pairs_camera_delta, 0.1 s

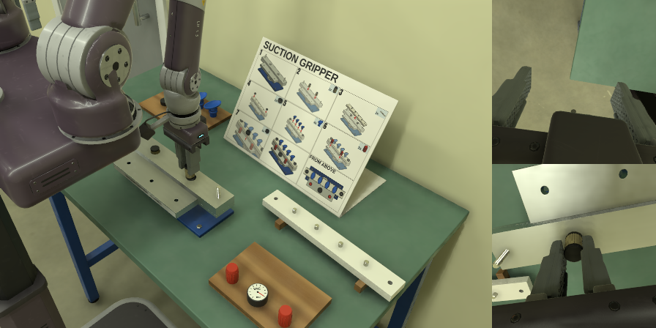R -127 2 1065, 0 76 65, -71 -46 53, 21. L -594 -391 1286, 0 76 65, 71 46 -53, 94. Base. Camera 838, 0 -76 -65

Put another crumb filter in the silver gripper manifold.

R: position x=+0 y=+2 z=+3 rotation rx=+0.1 ry=+0.0 rz=+0.0 grip=-5 | L: rotation rx=+0.1 ry=+0.0 rz=+0.0 | base forward=+0 left=+0 turn_left=+0.0
